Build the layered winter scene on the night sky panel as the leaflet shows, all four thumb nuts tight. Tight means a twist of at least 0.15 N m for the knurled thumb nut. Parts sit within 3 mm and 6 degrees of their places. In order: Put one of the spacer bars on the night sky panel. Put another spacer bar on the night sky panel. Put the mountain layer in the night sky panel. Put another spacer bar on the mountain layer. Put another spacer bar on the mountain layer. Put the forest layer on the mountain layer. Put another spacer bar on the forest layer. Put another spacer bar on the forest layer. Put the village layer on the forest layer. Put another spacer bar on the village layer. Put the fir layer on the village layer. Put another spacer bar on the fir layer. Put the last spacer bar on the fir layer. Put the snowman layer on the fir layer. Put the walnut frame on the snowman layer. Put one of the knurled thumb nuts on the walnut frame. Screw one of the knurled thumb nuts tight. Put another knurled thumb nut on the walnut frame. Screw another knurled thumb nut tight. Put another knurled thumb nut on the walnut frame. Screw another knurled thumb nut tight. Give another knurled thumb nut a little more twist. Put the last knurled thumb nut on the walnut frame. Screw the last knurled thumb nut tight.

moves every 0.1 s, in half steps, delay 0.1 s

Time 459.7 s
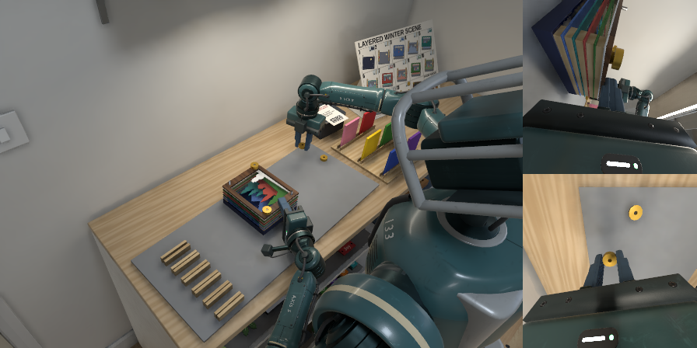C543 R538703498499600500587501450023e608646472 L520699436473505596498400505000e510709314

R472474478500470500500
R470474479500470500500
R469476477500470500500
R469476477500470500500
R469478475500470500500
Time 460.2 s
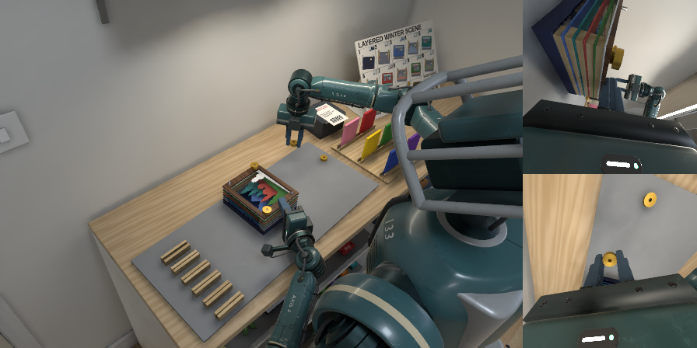C543 R530695491499600500597501478022e602643471 L520699436473505596498400505000e510709314

R466482471500470500500
R464488470500470498500
R461492468500468498500
R457496468500470500500
R454500466500470502500
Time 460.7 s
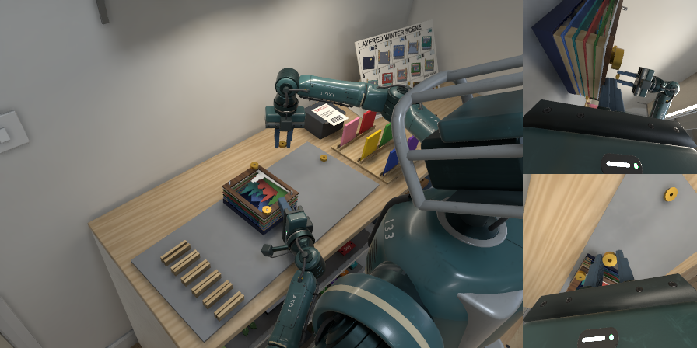C543 R521691483500600500600500507023e594641468 L520699436473505596498400505000e510709314

R454502464500470500500
R456502464500470500500
R454502464500470500500
R454504466500470500500
R454504466500470500500
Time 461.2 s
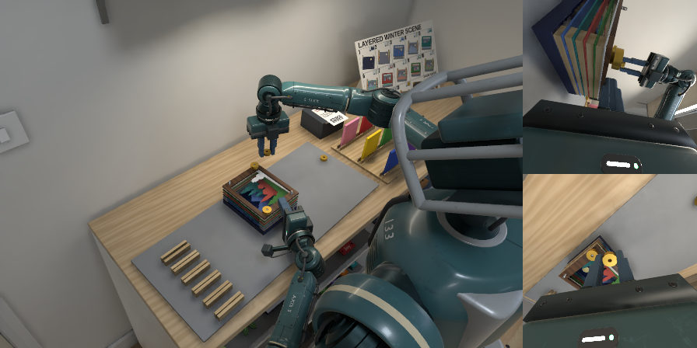C543 R508691473500600500593500536023e582641463 L520699436473505596498400505000e510709314

R456502466500470502500
R456502464500468502500
R456502464500470500500
R454502464500470500500
R454502464500470500500
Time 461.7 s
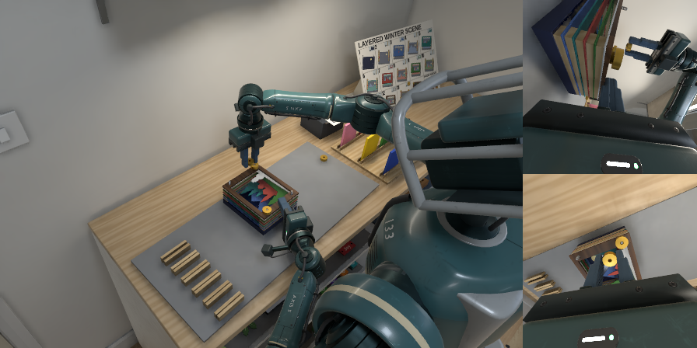C543 R496691463500600500579500562023e570640456 L520699436472505596498400505000e510709314

R456506464500470500500
R456512464500472500500
R467518475500478500500
R482520486500486500500
R490518494500494502500
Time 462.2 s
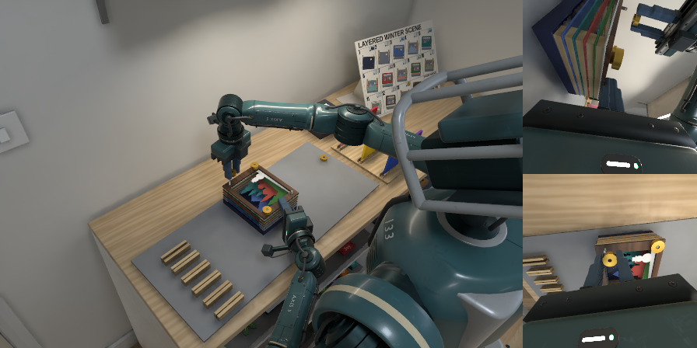C543 R485694454500600499560500580023e559640444 L520699436472505596498400505000e510709314

R493512496
R496506499500500500500
hold
hold
R500500500
